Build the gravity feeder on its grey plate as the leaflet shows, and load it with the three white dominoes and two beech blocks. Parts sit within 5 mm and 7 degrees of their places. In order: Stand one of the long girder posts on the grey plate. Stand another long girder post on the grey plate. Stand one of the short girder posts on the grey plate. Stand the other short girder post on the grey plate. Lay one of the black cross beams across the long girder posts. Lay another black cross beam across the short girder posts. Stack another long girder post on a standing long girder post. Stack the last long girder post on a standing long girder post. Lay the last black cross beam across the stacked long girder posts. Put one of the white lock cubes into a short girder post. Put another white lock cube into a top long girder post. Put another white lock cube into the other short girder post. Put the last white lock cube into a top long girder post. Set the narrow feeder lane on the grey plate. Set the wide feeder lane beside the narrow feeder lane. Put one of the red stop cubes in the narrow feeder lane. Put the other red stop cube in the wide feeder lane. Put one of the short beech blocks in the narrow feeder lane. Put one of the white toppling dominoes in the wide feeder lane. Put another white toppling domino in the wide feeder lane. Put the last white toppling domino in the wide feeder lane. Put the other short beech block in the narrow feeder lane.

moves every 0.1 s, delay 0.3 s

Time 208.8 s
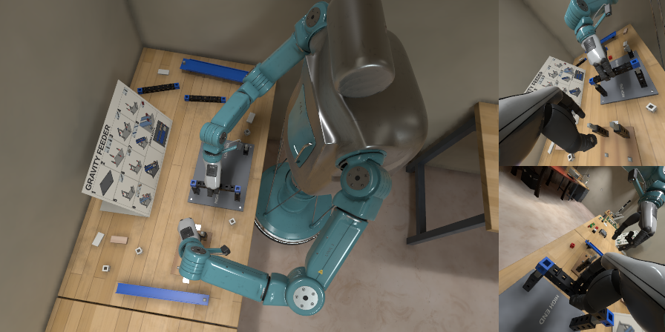C569 R481791342501600499485499401015t515530625i521560625m504561625e518751428 L465772296500600500544500410023t515480624i515427626m507456574e541720255

R501506500
R501505500
R501506500
R500506500
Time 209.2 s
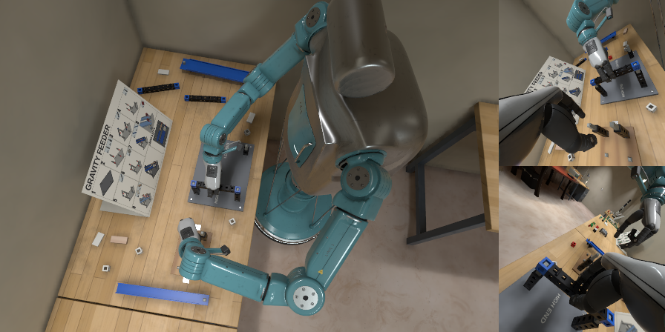C569 R481793343501600499485499401015t515530625i521560625m504561625e518751428 L465772296500600500544500410023t515480624i515427626m507456574e541720255

R500506500
R500505500
R500505500
R500505500
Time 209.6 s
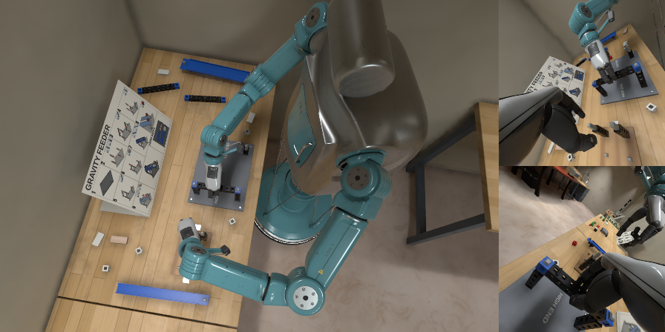C569 R481795343501600499485499401015t515530625i521560625m504561625e519751428 L465772296500600500544500410023t515480624i515427626m507456574e541720255

R500506500
R500505500
R500503500
R500503501
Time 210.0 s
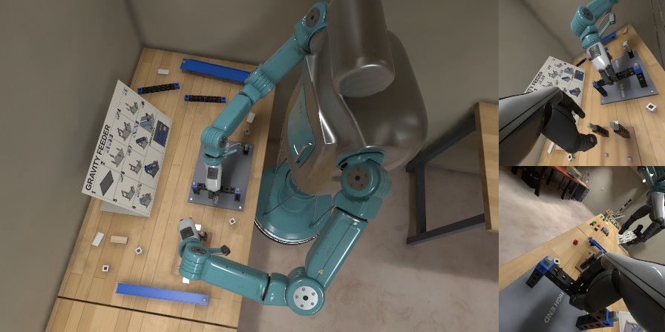C569 R481798343501600499485499401015t515530625i521560625m504561625e519752428 L465772296500600500544500410023t515480624i515427626m507456574e541720255

hold
Rt502513496i499490496
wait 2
Rt501507499i500495499m500498500
Rt500500501i501500500m500500501
Rt500499500i500501500m500501500
Rt500499500i500502500m500502500
Rt500499499i500502500m500503499
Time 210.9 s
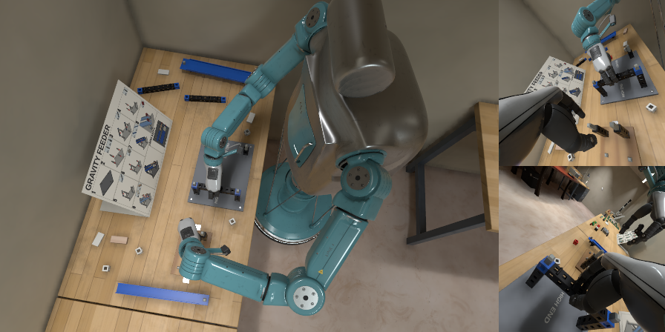C569 R481798342501600498485499401016t515530625i521560625m504561626e519752428 L465772296500600500544500410023t515480624i515427626m507456574e541720255

Rt500498500i500502500m500503500
Rt500493500i500509500m500508500
Rt500490500i500512500m500511500
hold
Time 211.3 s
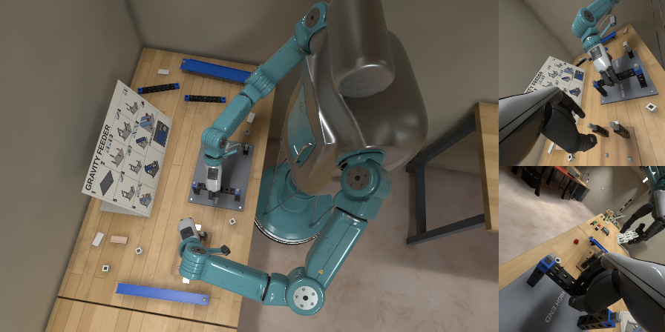C569 R481799343501600499486499401020t515528625i521563625m504564625e520752428 L465772296500600500544500410023t515480624i515427626m507456574e541720255

hold
Rt500499500
hold
R500494500
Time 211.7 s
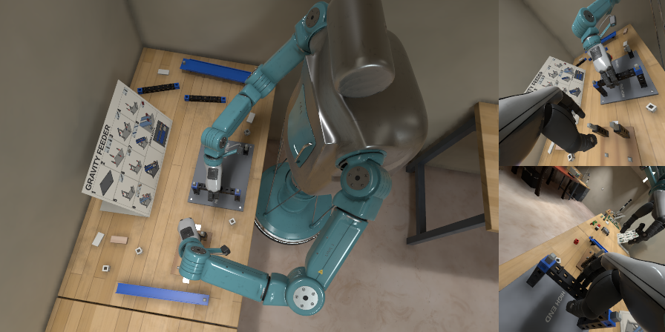C569 R481799343501600499485499401041t515519625i521574625m504574625e520752428 L465772296500600500544500410023t515480624i515427626m507456574e541720255

R500483501
R499475501
R499474502
R500480502
R500490501
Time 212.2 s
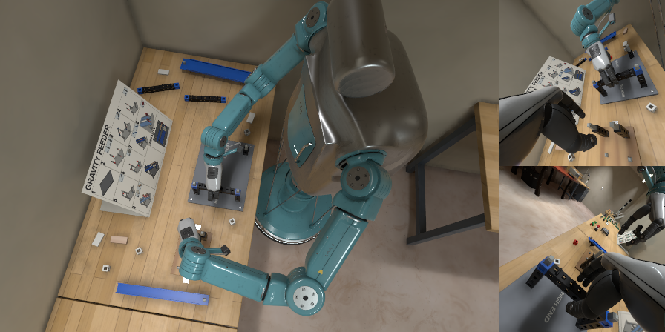C569 R481796343501600499485499401042t515518625i521575625m504575625e519752428 L465772296500600500544500410023t515480624i515427626m507456574e541720255

hold
R500500500
hold
R500500502
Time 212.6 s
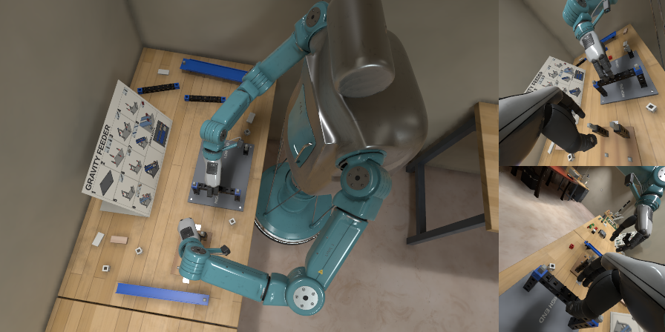C569 R481787343501600499485499401042t515518625i521575625m504575625e517750429 L465772296500600500544500410023t515480624i515427626m507456574e541720255

R500500511
R500500523
R500499538
R500499548500500499500
R500499552
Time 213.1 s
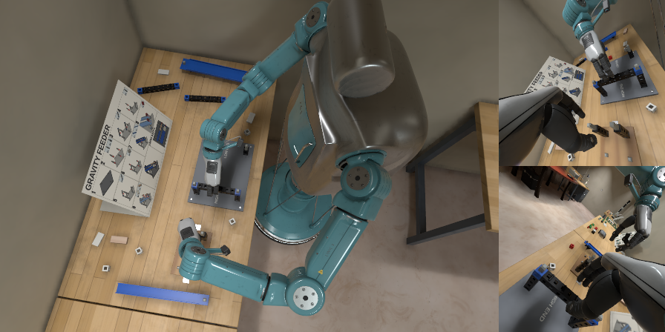C569 R481787345501600499485499401042t515518625i521575625m504575625e517751431 L465772296500600500544500410023t515480624i515427626m507456574e541720255

R500500552
R500501553
R499501553
R495503551500499500500
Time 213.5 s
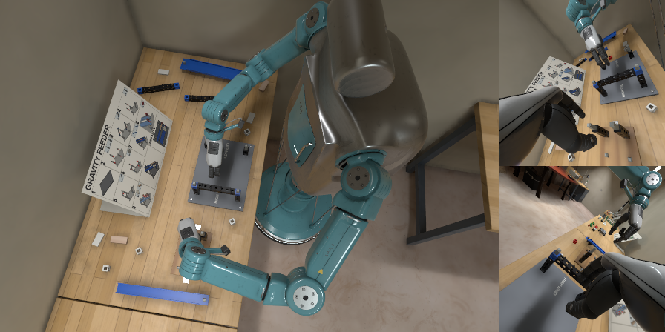C569 R482787363502600498485499401042t515518625i521575625m504575625e521752447 L465772296500600500544500410023t515480624i515427626m507456574e541720255

R490506549501497500500
R487509549501496500500
R485509550501496500500
R484508551501497501500
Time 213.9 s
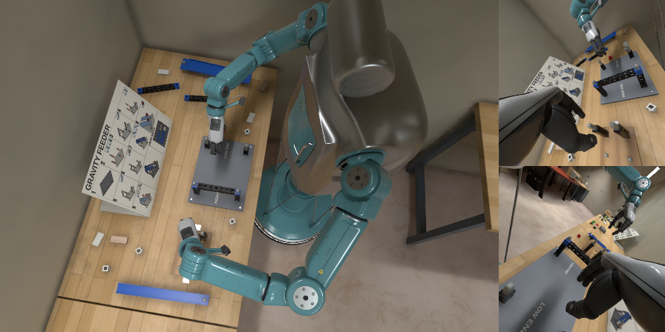C569 R482787385501600498486498401042t515518625i521575625m504575625e526749465 L465772296500600500544500410023t515480624i515427626m507456574e541720255

R484507552501496501500
R484507552500496501500
R485507550500497500500
R488507540501497500500
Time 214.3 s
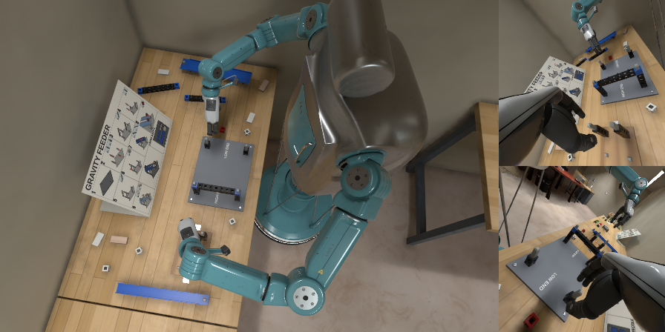C569 R477791407501600499491499400042t515518625i521575625m504575625e529742478 L465772296500600500544500410023t515480624i515427626m507456574e541720255

R491505528
R495503515
R498501505
hold
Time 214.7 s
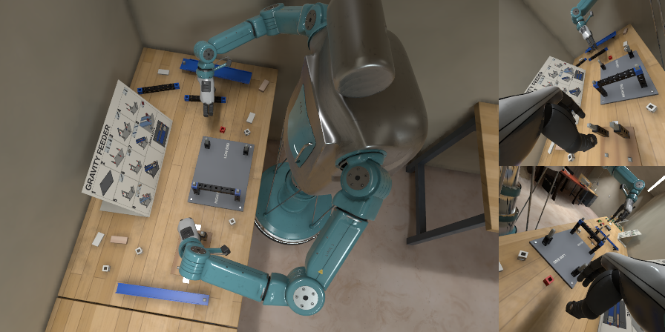C569 R472794427500600499496499400042t515518625i521575625m504575625e531737485 L465772296500600500544500410023t515480624i515427626m507456574e541720255

hold
R500500499500499500500e504509494
Re508519486
R500501500500500500500e511525479
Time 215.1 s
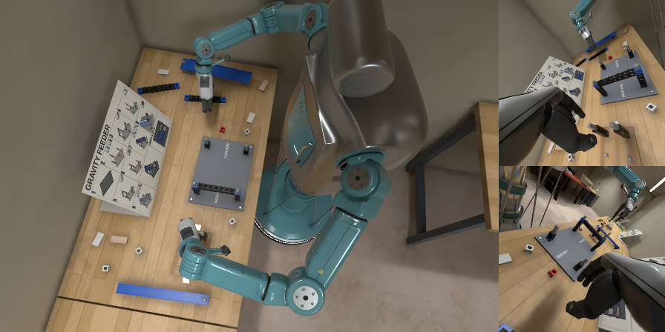C569 R470794431500600500497500400042t515518625i521575625m504575625e531736485 L465772296500600500544500410023t515480624i515427626m507456574e541720255

Re511526475
Re510525471
R500500500e508524468
Re506522466
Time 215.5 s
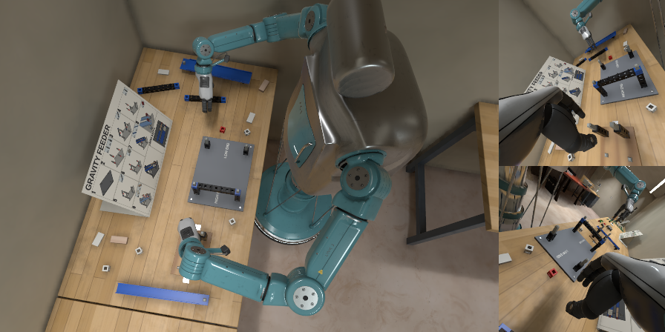C569 R470794431500600500498500400042t515518625i521575625m504575625e533742480 L465772296500600500544500410023t515480624i515427626m507456574e541720255

Re504519464
Re502516462
Re500513461
Re498509466
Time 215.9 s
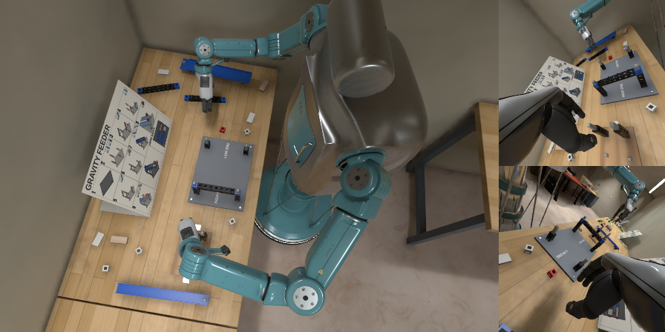C569 R470794431500600499497499400042t515518625i521575625m504575625e536753467 L465772296500600500544500410023t515480624i515427626m507456574e541720255

hold
hold
hold
R497504507
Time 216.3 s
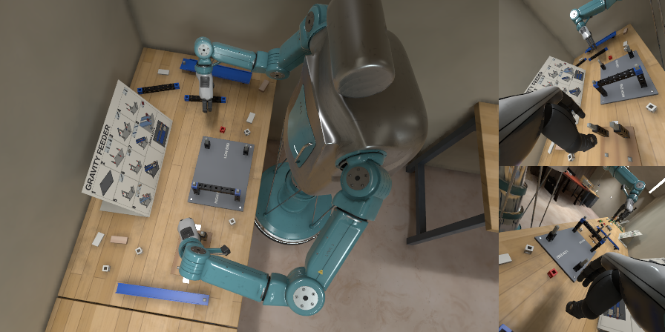C569 R470794431500600499497499400042t515518625i521575625m504575625e536758452 L465772296500600500544500410023t515480624i515427626m507456574e541720255

R495509515e497495515
R492515524
R490518532
R489521535
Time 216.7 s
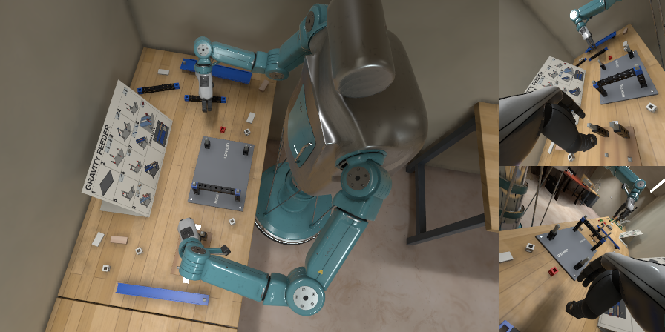C569 R470796433500600500498500400042t515518625i521575625m504575625e536758451 L465772296500600500544500410023t515480624i515427626m507456574e541720255

R489521535
R492518527
R495514517
R498509508
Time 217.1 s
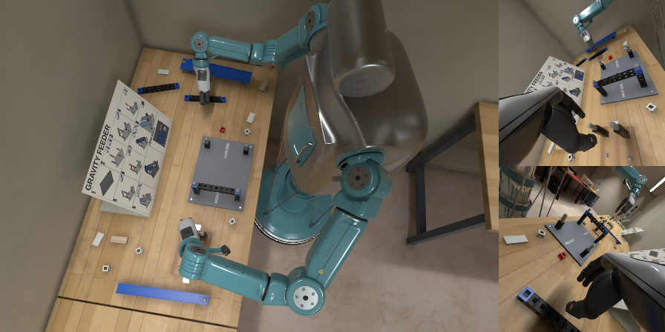C569 R466804446500600500498500400042t515518625i521575625m504575625e533755459 L465772296500600500544500410023t515480624i515427626m507456574e541720255

R499504502
hold
R500501499
hold
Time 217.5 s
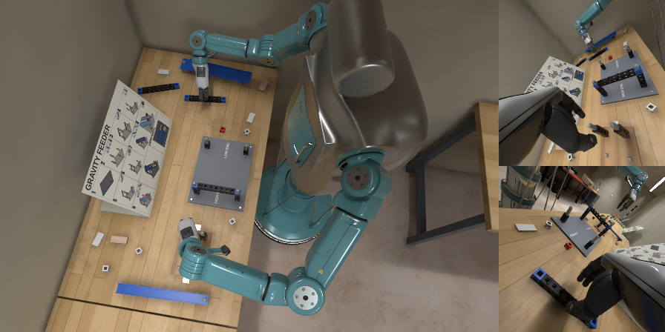C569 R465809452500600500498500400042t515518625i521575625m504575625e529752462 L465772296500600500544500410023t515480624i515427626m507456574e541720255

hold
hold
R499505500
R499510500t500501500i500499500m500499500
R499514501
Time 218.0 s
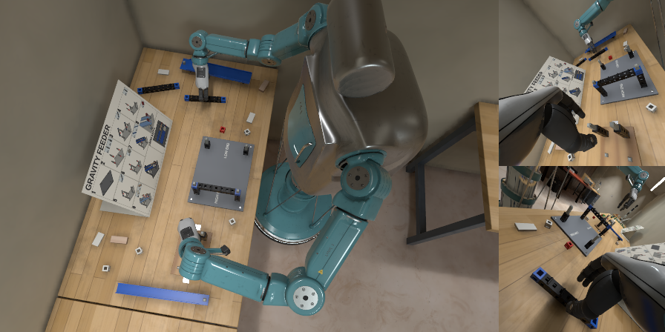C569 R464809452500600500498500400042t515518625i521575625m504575625e529752462 L465772296500600500544500410023t515480624i515427626m507456574e541720255

R500515501t500502500
R500515501i500499500
R499513500
R499511500i500499500m500499500
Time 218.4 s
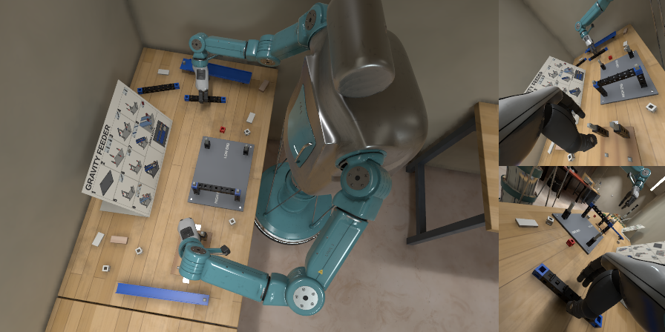C569 R464813452500600500497500400040t515519625i521574625m504574625e528751461 L465772296500600500544500410023t515480624i515427626m507456574e541720255

R500509501t500501500m500499500
R500505501t500505499i500497500m500499500
R500502501t500501500i500499500m500499500
hold
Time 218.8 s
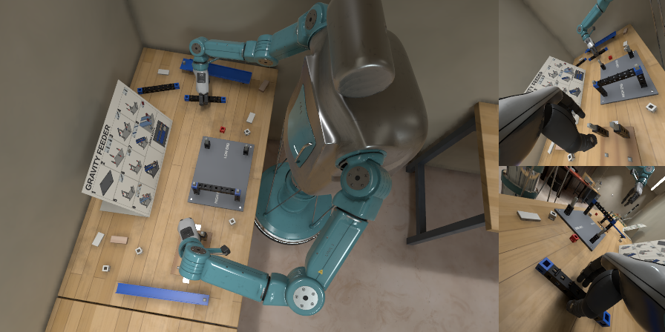C569 R464819453500600500498500400038t515520625i521573625m504574625e526751460 L465772296500600500544500410023t515480624i515427626m507456574e541720255

hold
Rt500503500i500497500m500497500
Rt500505500i500495500m500495500
Rt500505500i500495500m500495500
Rt500505500i500495500m500495500
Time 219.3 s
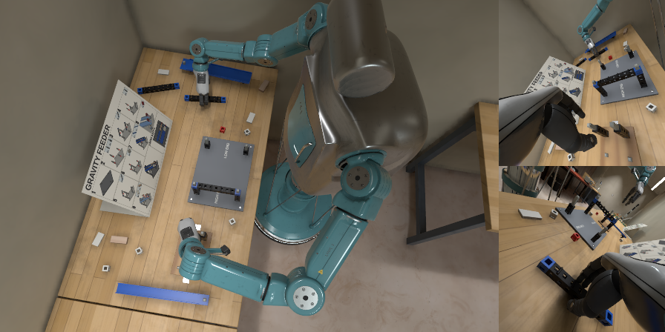C569 R464820453500600500498500400036t515522625i521572625m504572625e525750460 L465772296500600500544500410023t515480624i515427626m507456574e541720255

Rt500505500i500495500m500495500
Rt500505500i500495500m500495500
Rt500505500i500495500m500495500
Rt500501500i500497500m500495500
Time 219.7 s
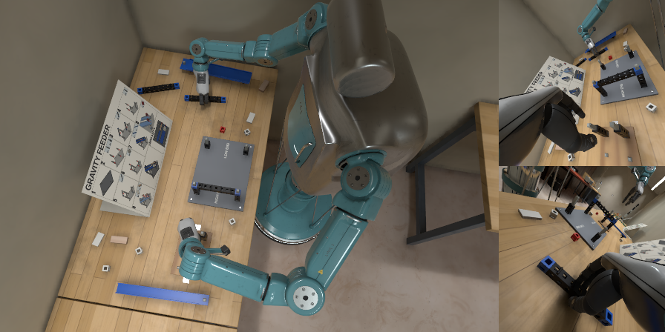C569 R464820453500600500498500400023t515528625i521566625m504566625e525750460 L465772296500600500544500410023t515480624i515427626m507456574e541720255

Rt500505498i500497499m500499499
R500501500t501511497i500495498m500499499
Rt501515495i500493497m500498498
Rm500496498
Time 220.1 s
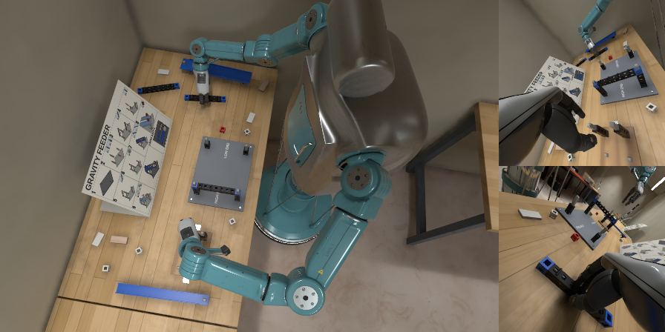C569 R464820453500600500498500400017t515529625i521562626m504562626e525750460 L465772296500600500544500410023t515480624i515427626m507456574e541720255

Rt501513496i499491497m500495498
hold
hold
R499498500
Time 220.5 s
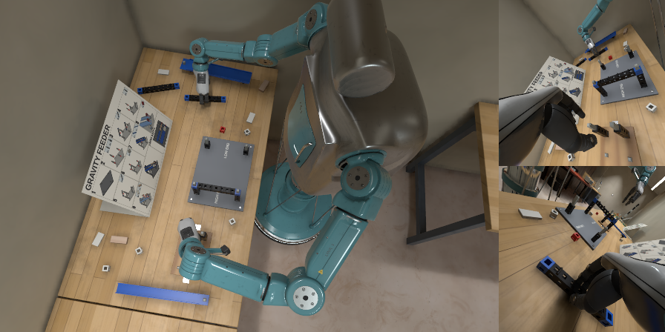C569 R464820453500600500497500400015t515532624i521562625m504563625e525750460 L465772296500600500544500410023t515480624i515427626m507456574e541720255

R499497501
R499495501
R500494500
R501490498
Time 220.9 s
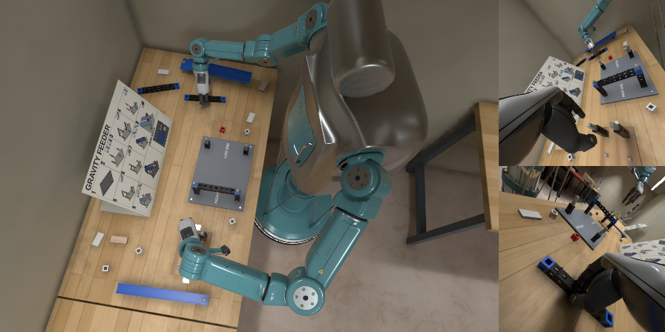C569 R464819453500600500498500400015t515532624i521562625m504562625e525750460 L465772296500600500544500410023t515480624i515427626m507456574e541720255

R502486497
R502483496
R502482494
R501485494
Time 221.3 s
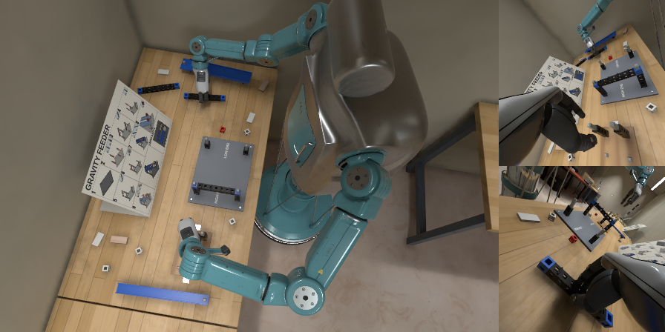C569 R464816453500600500498500400015t515532624i521562625m504562625e526751461 L465772296500600500544500410023t515480624i515427626m507456574e541720255

R502490496
R501494498
hold
R500500500
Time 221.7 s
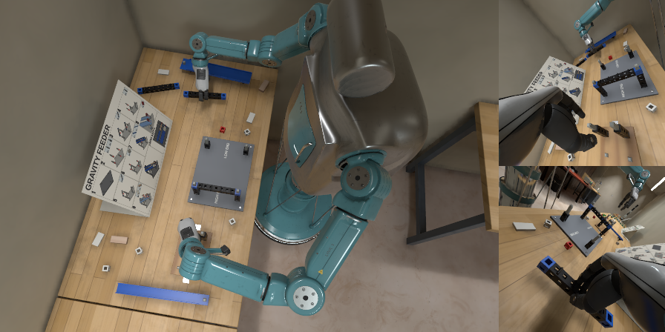C569 R465809450500600500497500400015t515532624i520562625m504562625e529752461 L465772296500600500544500410023t515480624i515427626m507456574e541720255

hold
hold
R503497495500501500500
R506493489500502500500
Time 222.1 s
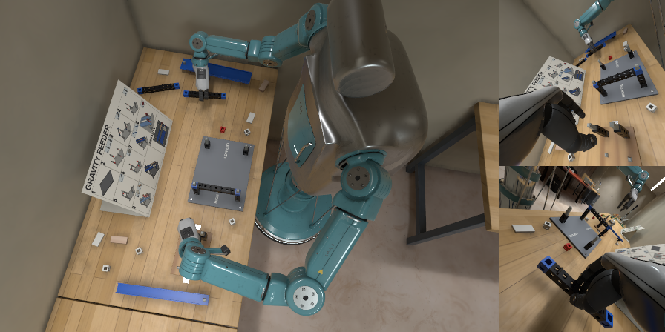C569 R465808450500600500497500400015t515532624i520562625m504562625e530752461 L465772296500600500544500410023t515480624i515427626m507456574e541720255

R511489481500503500500
R513485476500504500500
R514484472500505499500e519512485
R513485472500505499500
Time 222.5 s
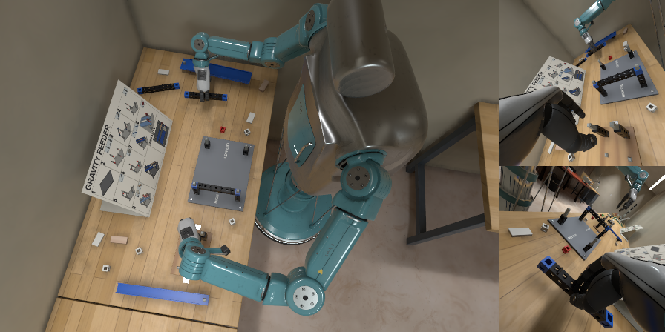C569 R466807447500600500496500400015t515532624i520562625m504562625e532754461 L465772296500600500544500410023t515480624i515427626m507456574e541720255

R514485472500505500500
R515484472500504500500
R516486471499503500500
R515490469499502500500e514504495
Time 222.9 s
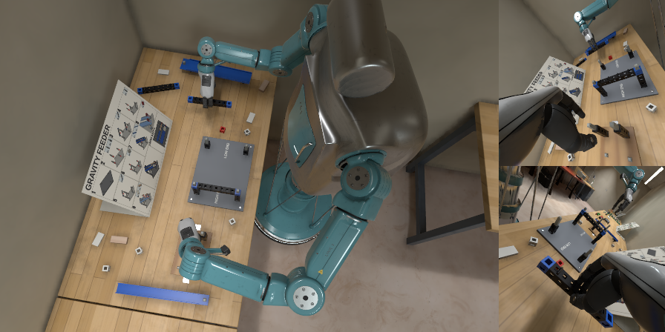C569 R472800435500600501489501401015t515532624i520562625m504562625e539758455 L465772296500600500544500410023t515480624i515427626m507456574e541720255

R516494468e513503501
R516496469e511502504
R517497469
R516496469t500512496e509501498
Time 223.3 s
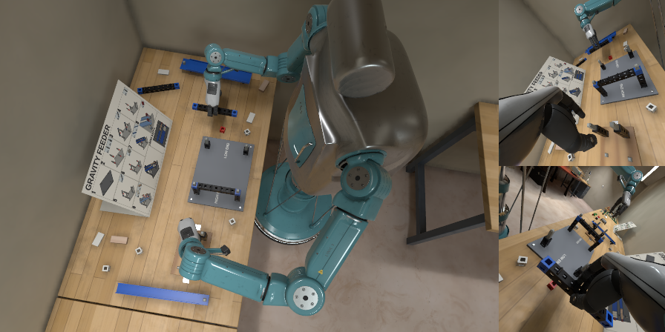C569 R478795423500600500484500401015t515532624i520562625m504562625e546761451 L465772296500600500544500410023t515480624i515427626m507456574e541720255

R516496467e506501500
R515497468
R512500472e503501496
R508501476e499499500
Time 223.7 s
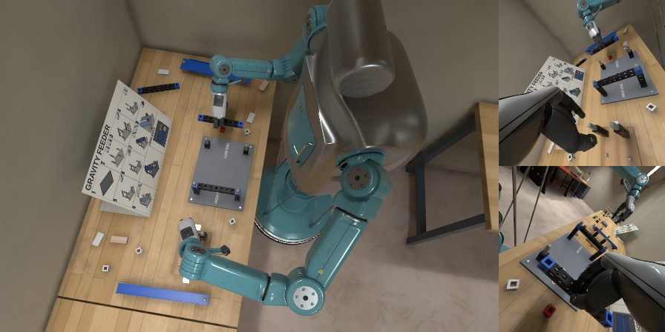C569 R484793409500600500484500401015t515532624i520562625m504562625e550762450 L465772296500600500544500410023t515480624i515427626m507456574e541720255

R505504480
R503506483
R502505486e499501496
R503504490e498499502
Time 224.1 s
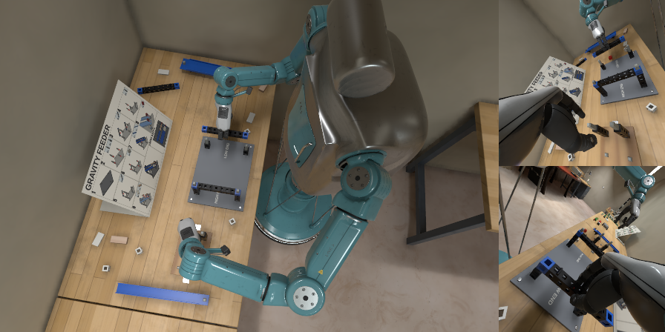C569 R488793398500600500484500401015t515532624i520562625m504562625e551762450 L465772296500600500544500410023t515480624i515427626m507456574e541720255

R501504496
Re497498507
R500501501
hold
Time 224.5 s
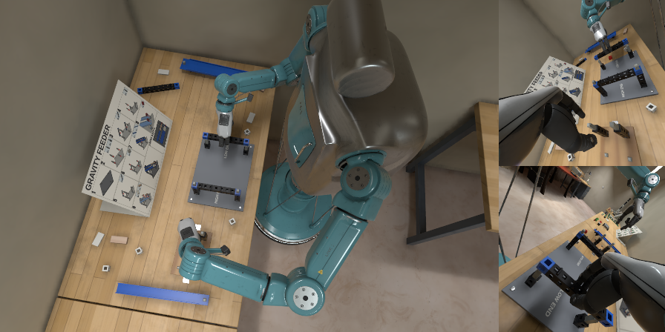C569 R489795392500600500484500401015t515532624i520562625m504562625e551762448 L465772296500600500544500410023t515480624i515427626m507456574e541720255

hold
R501501499500501500500
R501503499499501500500
R501504499
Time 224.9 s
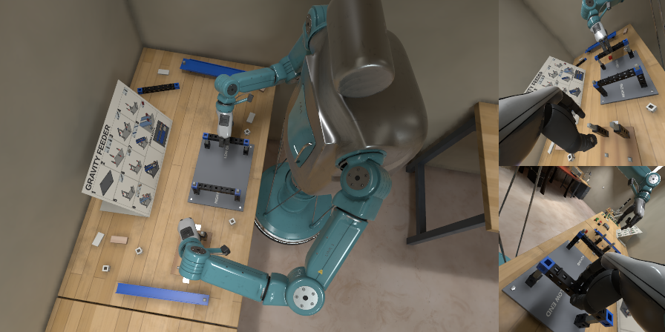C569 R489796392500600500484500401015t515532624i520562625m504562625e550762450 L465772296500600500544500410023t515480624i515427626m507456574e541720255

R501505500
hold
hold
hold
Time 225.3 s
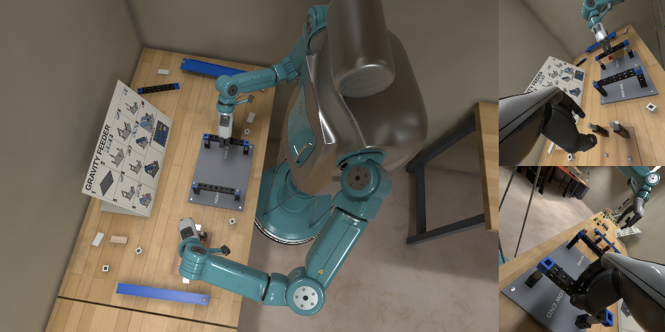C569 R489797392500600499484499401015t515532624i520562625m504562625e551762450 L465772296500600500544500410023t515480624i515427626m507456574e541720255

R500501500
R499503500499501500500
R499504500
R499505500500500500500
R499505500
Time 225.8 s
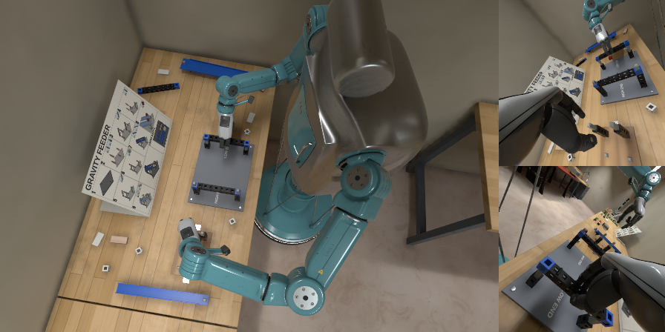C569 R489798392500600499483499401015t515532624i520562625m504562625e552762450 L465772296500600500544500410023t515480624i515427626m507456574e541720255

R500505500
R501505500
R501505500
R500506500
